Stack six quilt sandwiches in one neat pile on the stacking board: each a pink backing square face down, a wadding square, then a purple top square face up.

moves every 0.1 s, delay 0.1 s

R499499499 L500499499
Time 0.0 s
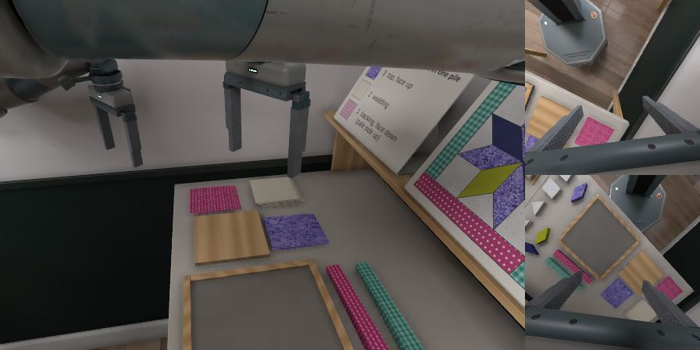C531 R501575385500600501427500568128e548505315 L412605448500600499427501568128e333567451

B500500504
B501498514
B503496528
B504495542
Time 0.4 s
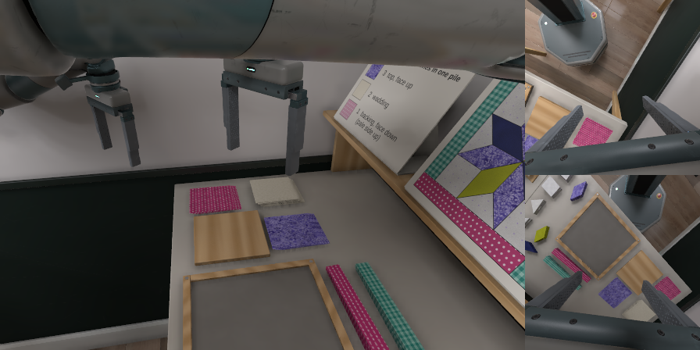C531 R499574389500600501424500565128e549505321 L408604448500600499424501565128e329567448

B505494553
B506493563
R499499499 B507492571
B507492576
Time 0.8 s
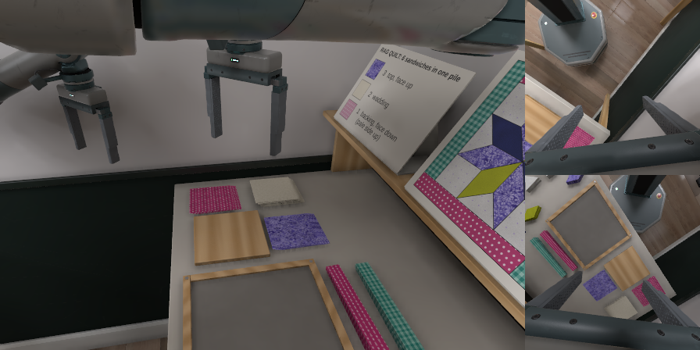C531 R489574408500600501414500551128e550505349 L389605450500600499414501551128e311567436

L499499499 B507491577
B507491576
B507492572
B507493566
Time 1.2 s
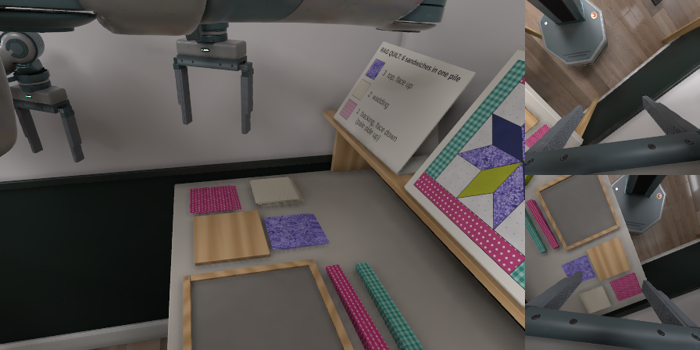C531 R472574427500600500405500531128e544505384 L365605447500600499405501530128e292567416

B506494557
B504495545
B502496532
B501498518
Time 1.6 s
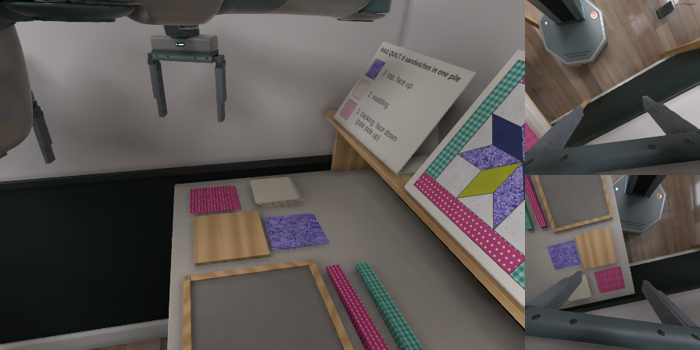C531 R459575438500600500402500518128e537505405 L351605443501600499401501517128e282567402

hold
hold
hold
hold
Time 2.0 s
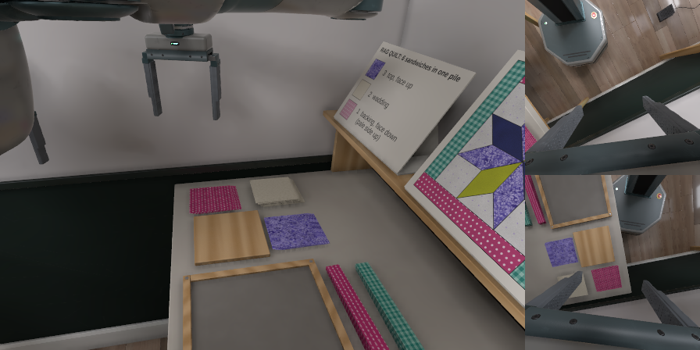C531 R458574439500600500401500517128e536505406 L349605442501600499401501516128e282567400

R500512504500498500492
R500526509500496500481
R498541515500494500500
R497550519500492500487
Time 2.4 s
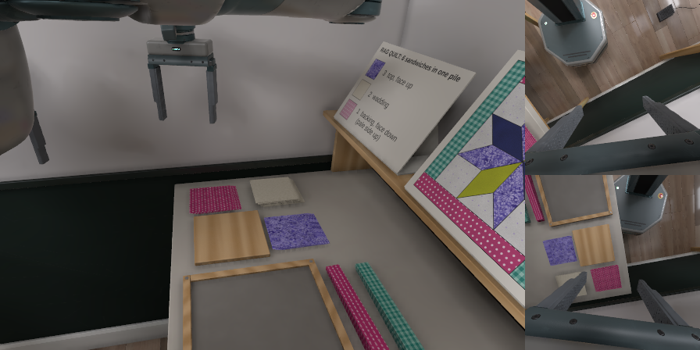C531 R458581441500600500401500513109e535509407 L349605442500600499401501516128e282567401

R497557522501491500500
R497562522501490500486
R497566523501490500500
R497568523501490500487
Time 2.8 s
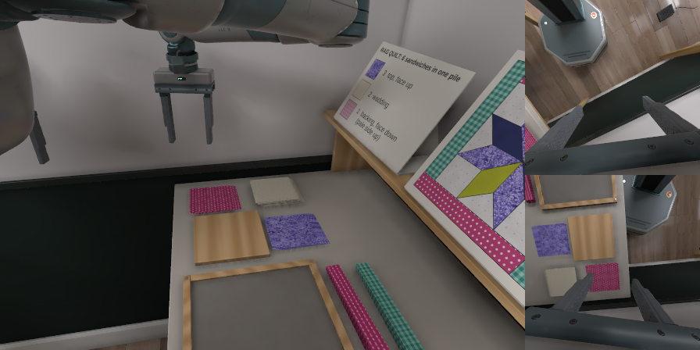C531 R457600448500600500400500503082e530519409 L349605442500600499401501516128e282567401

R497569523501490500500
R497568523501490500489
R498565522501490500500
R498560521502491500492
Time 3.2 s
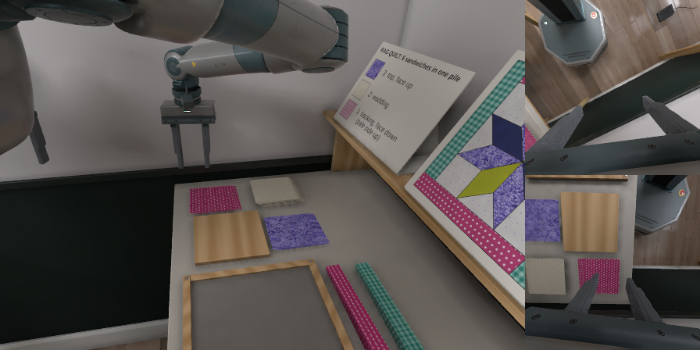C531 R456621456500600499400500492058e523530411 L349605442500600499401501516128e282567401

R498554519502492500500
R498545516502493500500
R498531511501495500500
hold
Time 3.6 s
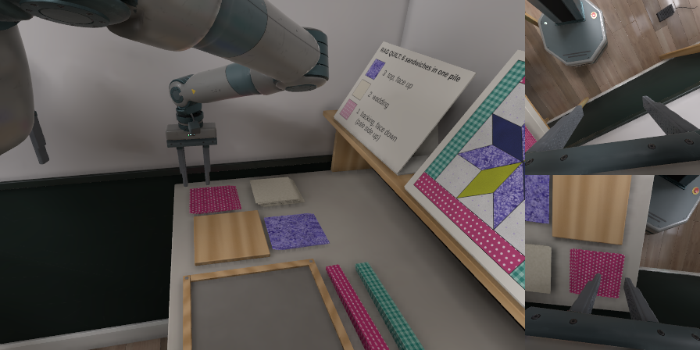C531 R455637461500600500401500484050e516537412 L349605442500600499401501516128e282567401

hold
hold
hold
hold
hold
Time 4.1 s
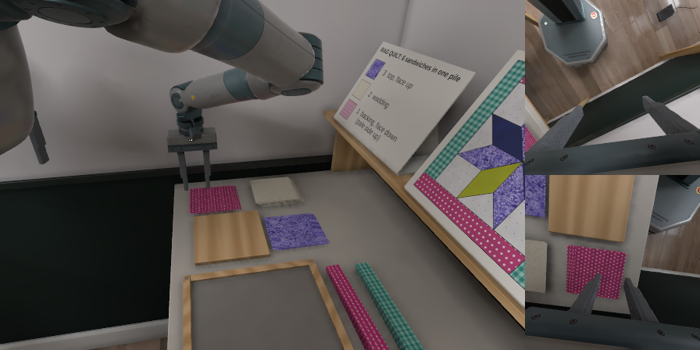C531 R455638462500600500401500484050e516538412 L349605442500600499401501516128e282567401

hold
R500498499
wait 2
R500505499500500500495
R500511500500500500487
R500518500
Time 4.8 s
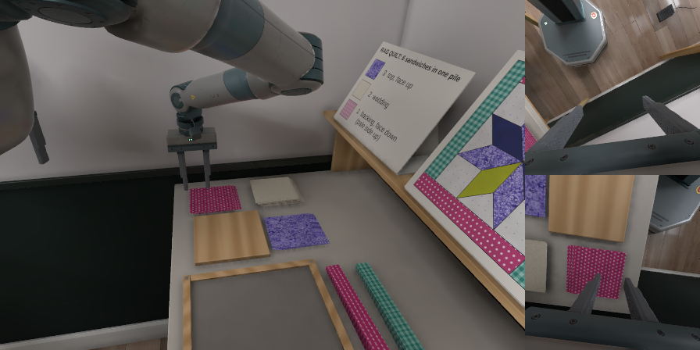C531 R455639462500600500401500484038e515539412 L349605442500600499401501516128e282567401

R500522501500500500495
R499522502
R498520502
R499513501
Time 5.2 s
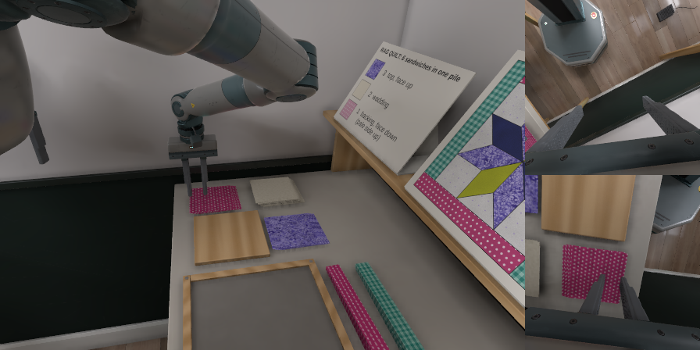C531 R454645463500600500401500484032e512542412 L349605442500600499401501516128e282567401

R500507500501500500500
hold
hold
hold
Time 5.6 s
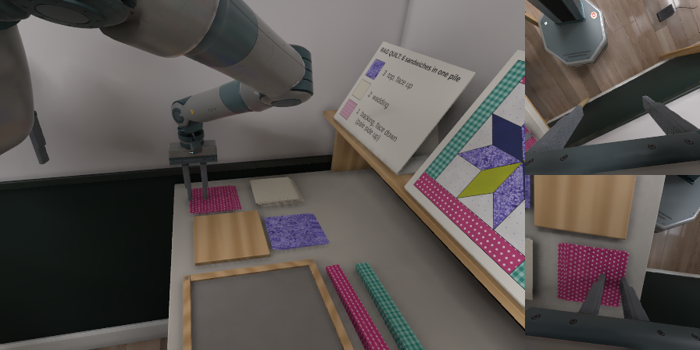C531 R454648463500600501401500483032e511543412 L349605442501600499401501516128e282567401

R500500499
hold
R500501499
hold
hold
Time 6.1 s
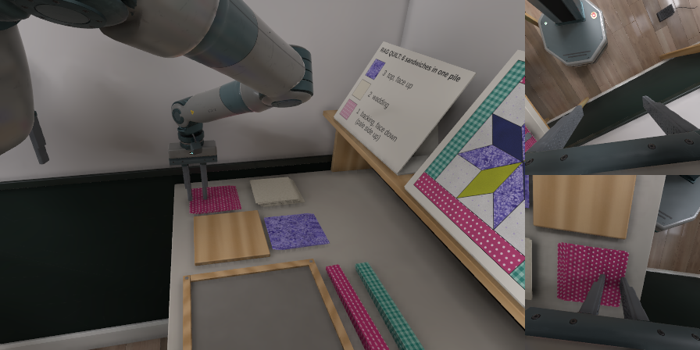C531 R454649463500600501401500484032e511544412 L349605442500600499401501516128e282567401

R500500499
R500501499
hold
R501501499
hold
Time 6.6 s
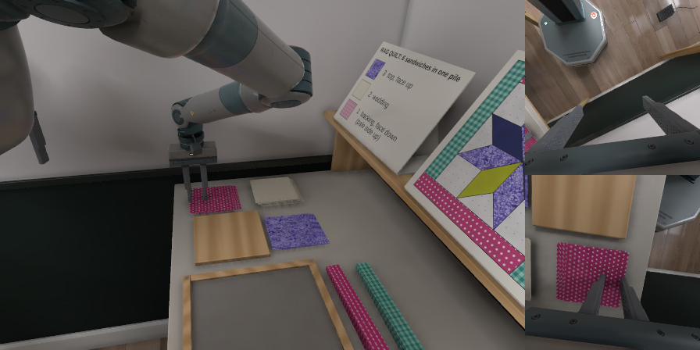C531 R454649463500600501401500484032e511544412 L349605442500600499401501516128e282567401

hold
R501500499
hold
R501501499
R501501499
hold
R501499499
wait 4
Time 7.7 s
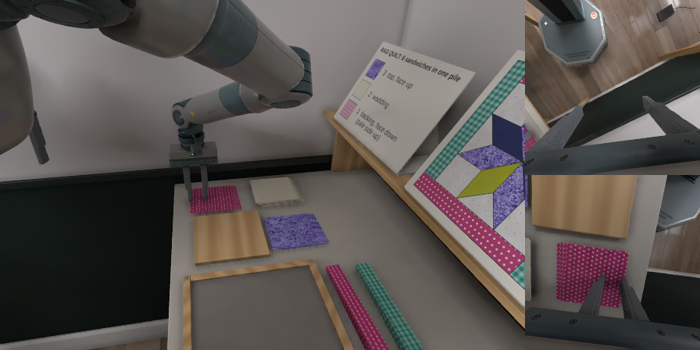C531 R454649463500600501401500484032e511544412 L349605442501600499401501516128e282567401

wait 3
R500500499500500500490
hold
hold
R500499499
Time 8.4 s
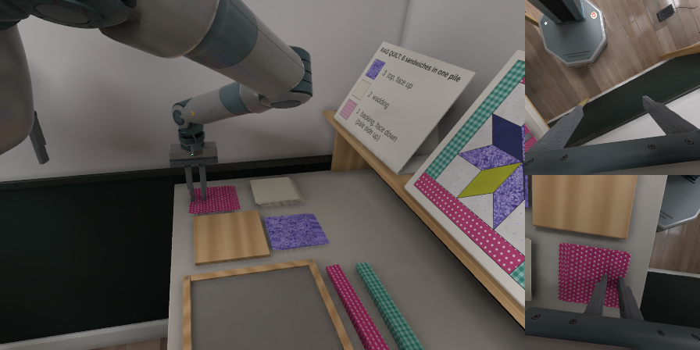C531 R455649463500600501401500484022e511544412 L349605442500600499401501516128e282567401

R500499499500500500490
R500500499
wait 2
R500499499
hold
R500500499
hold
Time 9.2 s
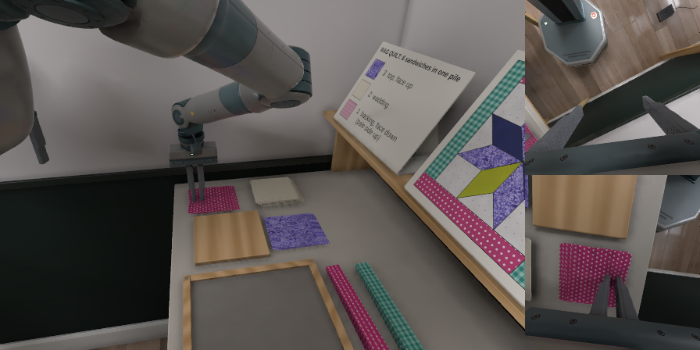C531 R454649463500600501401500484012e511544412 L349605442500600499401501516128e282567401

hold
R500499499
hold
R500500499
hold
hold
R500499499
hold
R500500499
hold
hold
R500499499
hold
R500500499
hold
hold
hold
R500499499
hold
hold
R501500499
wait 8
R500499499
hold
R500500499
hold
hold
R500499499
hold
R500500499
hold
hold
hold
hold
R500499499
R500499499500500501494
R500500499500500501494
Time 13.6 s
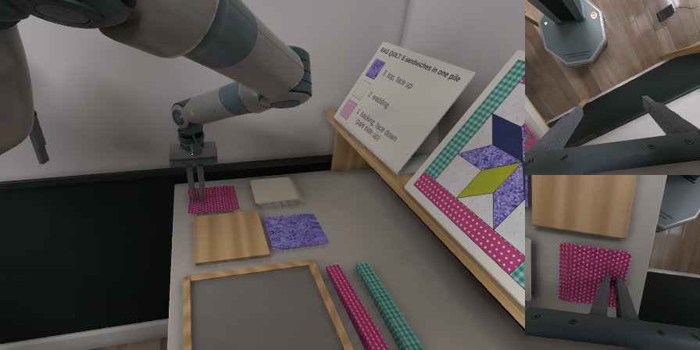C531 R454649463500600501401500484003e511544412 L349605442500600499401501516128e282567401

R501500499500500500495
hold
hold
hold
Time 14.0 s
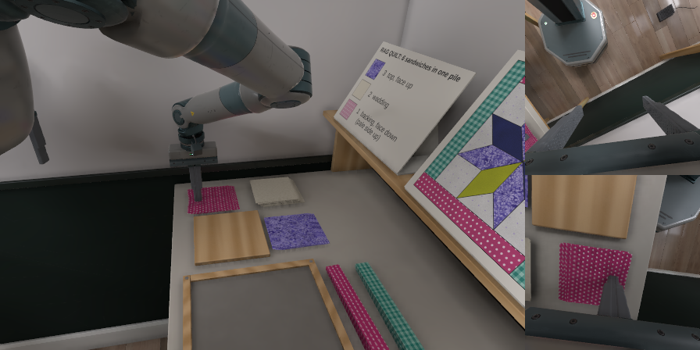C531 R454649463500600500401500484000e511544412 L349605442501600499401501516128e282567401

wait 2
R501494499
R502488499
R503483499
R504480500500499501500
R504480499
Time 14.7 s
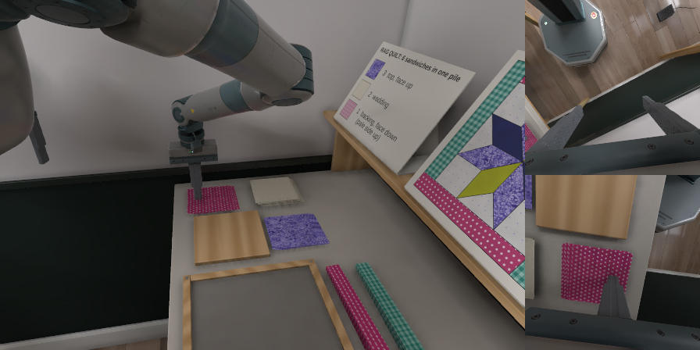C531 R455646463500600501401500484000e513542412 L349605442500600499401501516128e282567401

R504482499
R503487499
R501492500
hold
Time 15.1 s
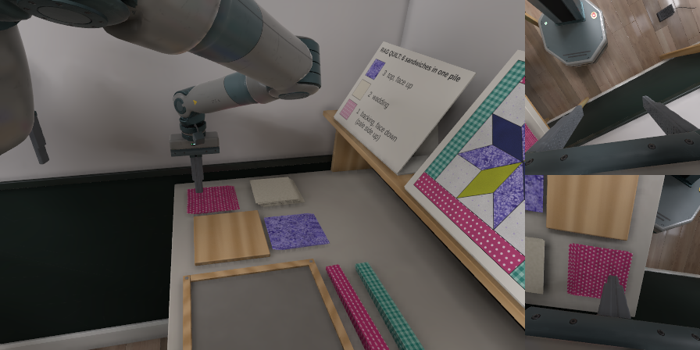C531 R456641463499600500402499483000e515539412 L349605442500600499401501516128e282567401

hold
hold
hold
R500504498501500500517
R501508498501500499539
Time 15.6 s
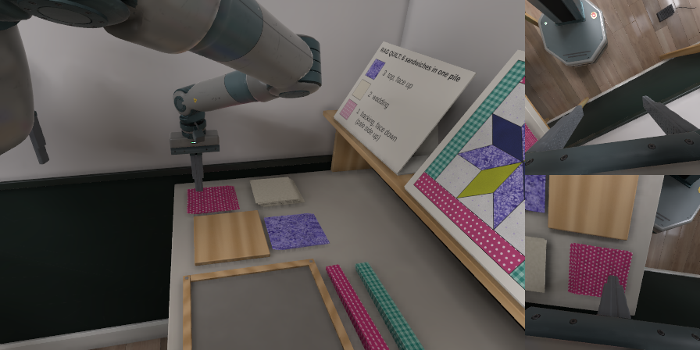C531 R456641464499600500402499483000e515539412 L349605442500600499401501516128e282567401

R501514498501500498500
R502516499501500498519
R501517499500500498500
R501515499500500498500
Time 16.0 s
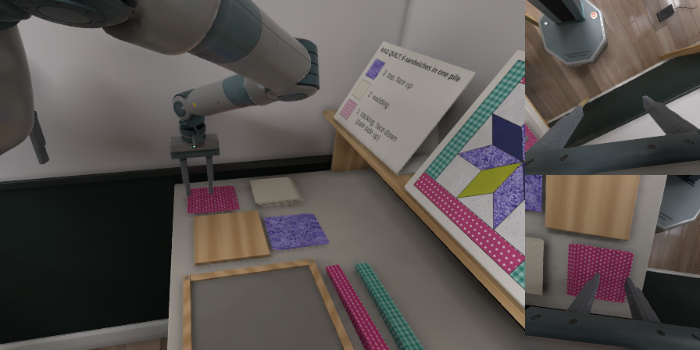C531 R456645464501600501402501483056e513542412 L349605442500600499401501516128e282567401

R501511499
hold
hold
hold
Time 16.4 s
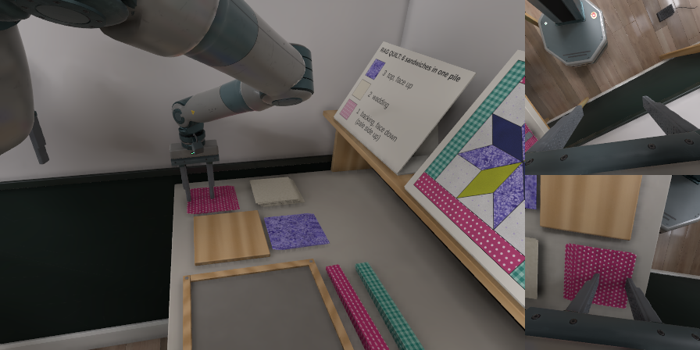C531 R456649463502600501402502483056e511543412 L349605442500600499401501516128e282567401

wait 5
R501500499
hold
R500501499
hold
hold
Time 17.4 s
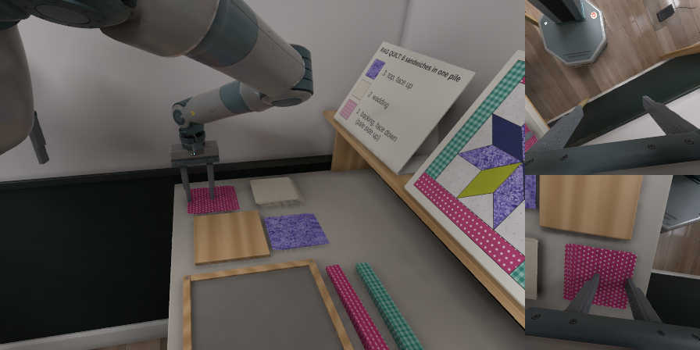C531 R456649464502600501402503483056e511543412 L349605442500600499401501516128e282567401

R500500499
hold
R501501499
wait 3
R501501499
R500499499
hold
hold
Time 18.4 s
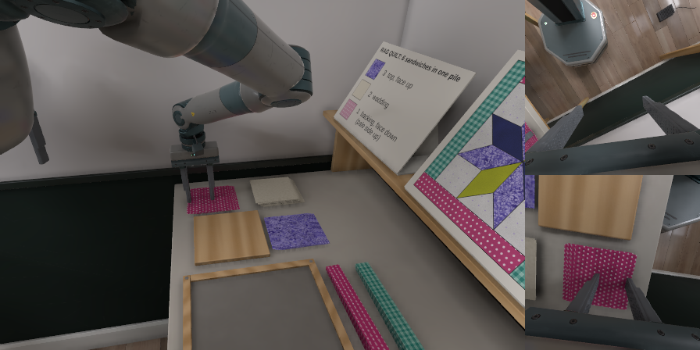C531 R456649464502600501402503483056e511544412 L349605442500600499401501516128e282567401

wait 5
R501500499500500500490
hold
hold
hold
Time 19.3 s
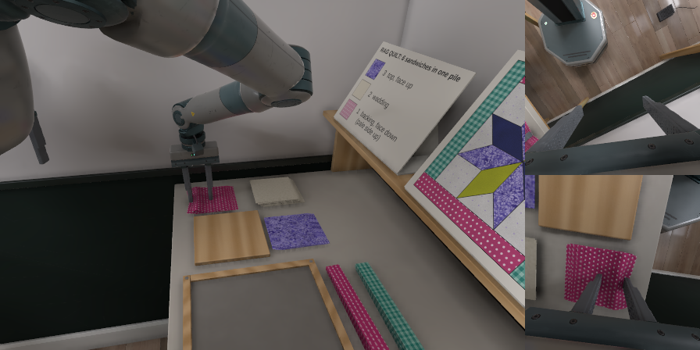C531 R456649464503600501402503483046e511543412 L349605442500600499401501516128e282567401

hold
hold
hold
hold
hold
hold
hold
hold
hold
hold
R500499499
hold
R500500499
hold
hold
hold
R500499499
hold
R500500499
hold
hold
hold
R501499499
hold
R501500499
R500500499
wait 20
R500499499501500500490
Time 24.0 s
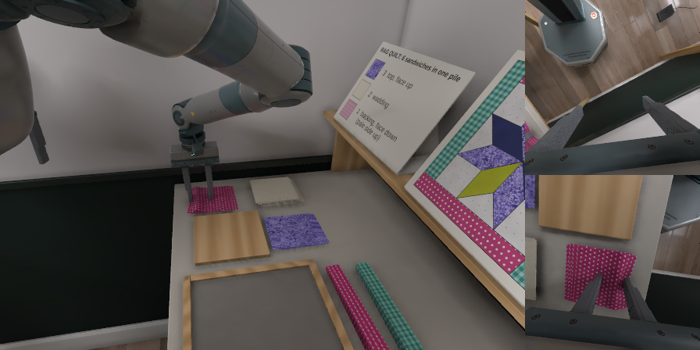C531 R456650464503600501402503483046e511543412 L349605442500600499401501516128e282567401

hold
R501500499500500500497
R501500499500500500490
R501500499500500500495
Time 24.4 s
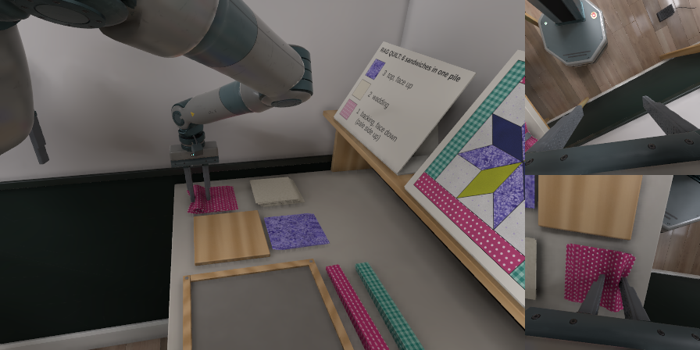C531 R456649464503600501402503483027e511543412 L349605442501600499401501516128e282567401

R501500499500500500503
hold
hold
R499499498
R497499498
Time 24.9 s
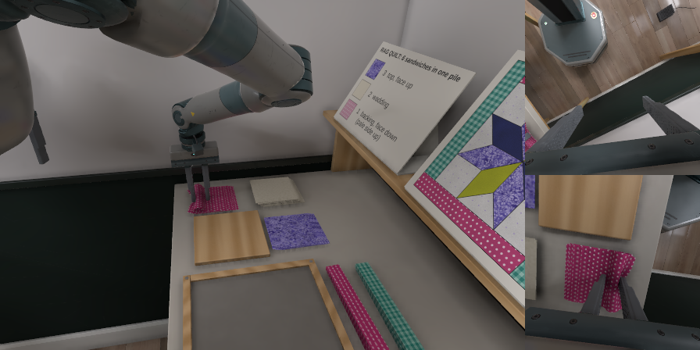C531 R456649463503600501402503483030e511543412 L349605442500600499401501516128e282567401

R495499498
R493500498500500500497
R492500498
R492500497500500500490
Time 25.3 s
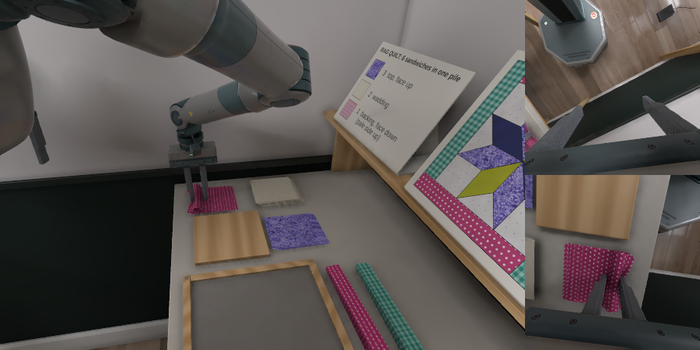C531 R455649463503600501402503483027e510544413 L349605442500600499401501516128e282567401

R493500498500500500490
R494499498500500500503
R496499498
hold
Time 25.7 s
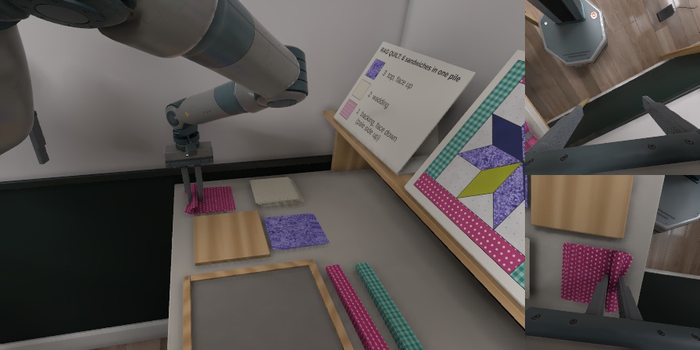C531 R452649463503600501402503483020e509544413 L349605442500600499401501516128e282567401

hold
hold
R500500499
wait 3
R502499499500500500508
R504499499500500500518
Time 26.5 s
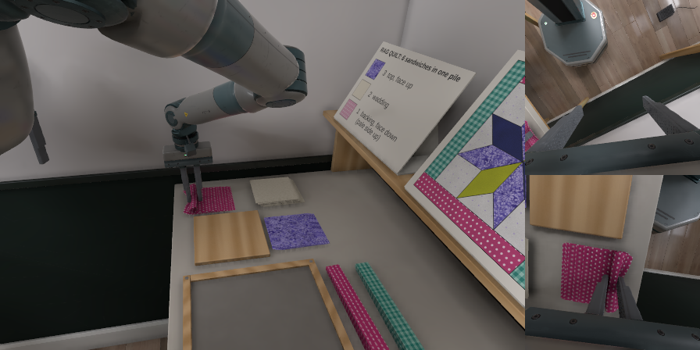C531 R452649463503600501402503483025e508544413 L349605442500600499401501516128e282567401

R506499500
R508499500501500500510
R508499501
R509499501500500500508
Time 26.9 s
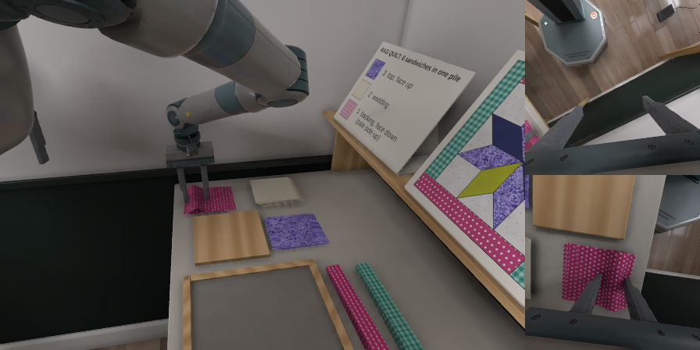C531 R454649463503600501402503483048e510544413 L349605442501600499401501516128e282567401

R508499501
R507499501
R505499500
hold
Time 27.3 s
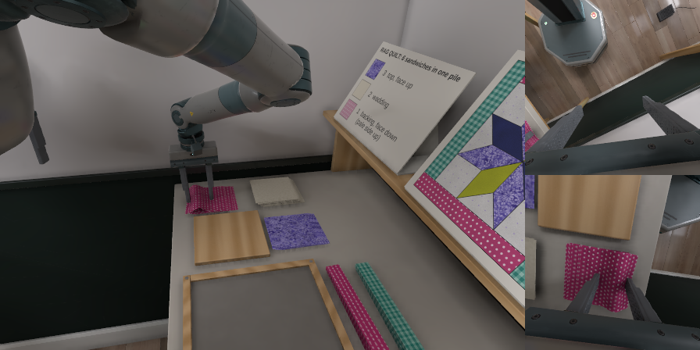C531 R456649463503600501402503483056e511543412 L349605442500600499401501516128e282567401

R501497499500501502500
R501494500500501504500
R503491500
R505489500
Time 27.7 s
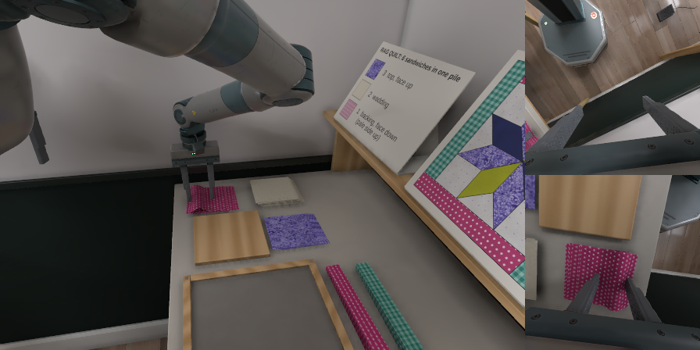C531 R457648464500600501401500483056e512543412 L349605442501600499401501516128e282567401

R510488500
R514489500
R517492501
R517496501
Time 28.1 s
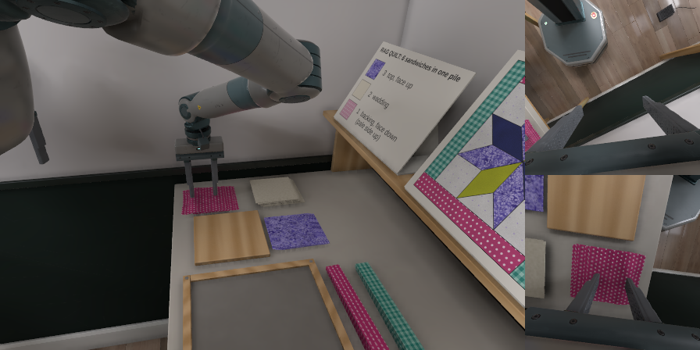C531 R460645464499600501401500483056e516541411 L349605442501600499401501516128e282567401

R513498501
hold
hold
hold
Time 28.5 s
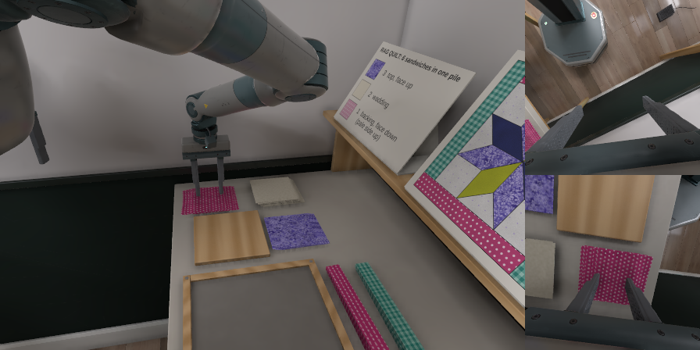C531 R463645465499600501401500483056e517540410 L349605442500600499401501516128e282567401

R501499499
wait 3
R502503499
R505508500500500500503
R506512500
R506512500500500500496
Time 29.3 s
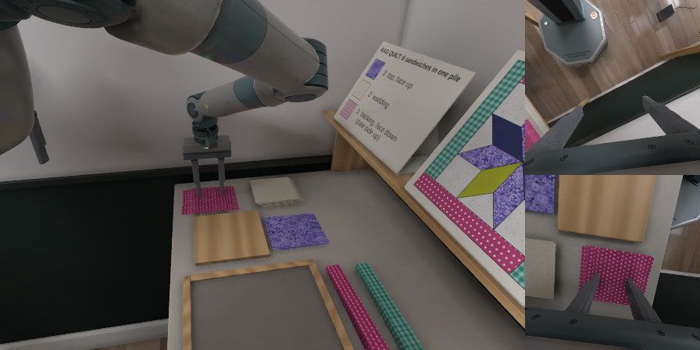C531 R464646465499600501401500483059e517541410 L349605442500600499401501516128e282567401

R504509499
hold
hold
hold
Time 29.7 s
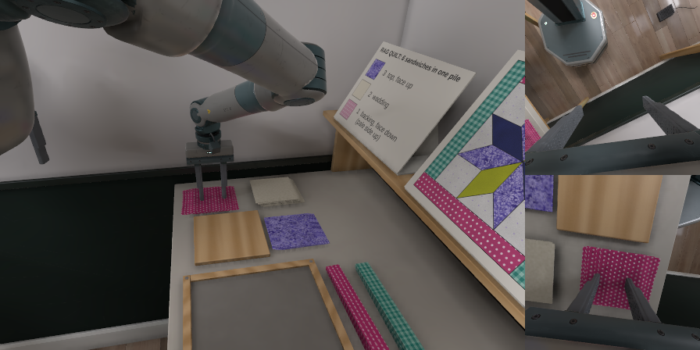C531 R465649465499600501401499483054e517542409 L349605442500600499401501516128e282567401

hold
hold
hold
R501499499
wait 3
R501500500
R501500499
hold
R500501499
hold
hold
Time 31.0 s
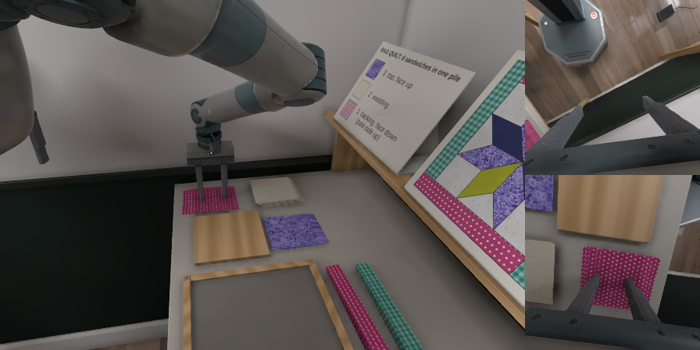C531 R466649465499600501401500483054e517542409 L349605442500600499401501516128e282567401

R501499499
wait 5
R500499499500500500490
R500499499500500500490
hold
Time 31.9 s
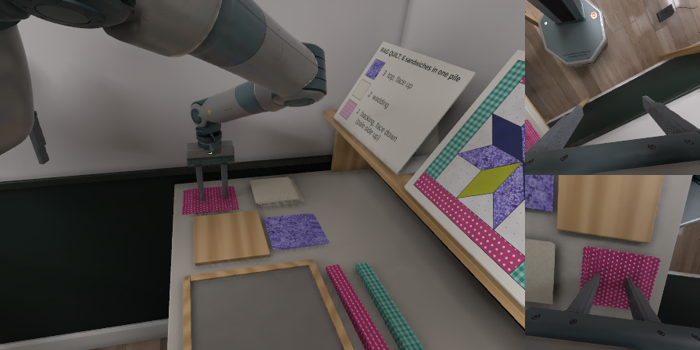C531 R466649465499600501401500483044e517542409 L349605442500600499401501516128e282567401

hold
R500500499500500500490
R501500499500500500490
R501499499
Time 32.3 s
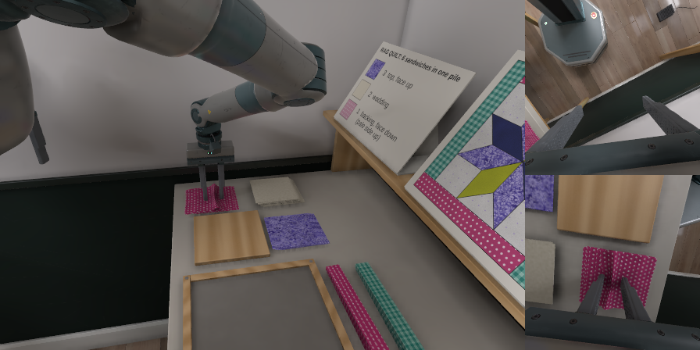C531 R466649465499600500401499483034e517542409 L349605442500600499401501516128e282567401

R500499499500500500504
R500499499500500500494
R500500499500500500490
R500500499501500500496
